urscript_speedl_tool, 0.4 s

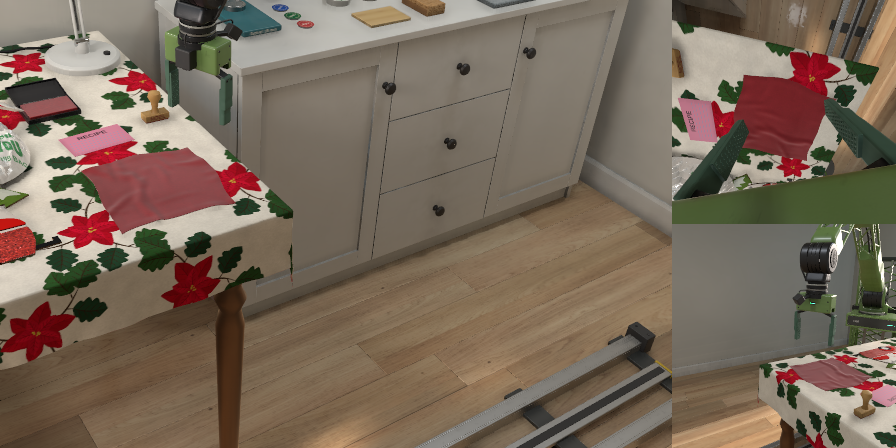R -193 746 1410, 0 100 0, 87 0 -49, 104. Camera 1645, 4 57 82, 100 -8 0

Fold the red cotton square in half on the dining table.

speedl(in_tool([0.017, -0.020, 0.012, 0.00, 0.00, 0.25]), a=5)
rq_move(104)
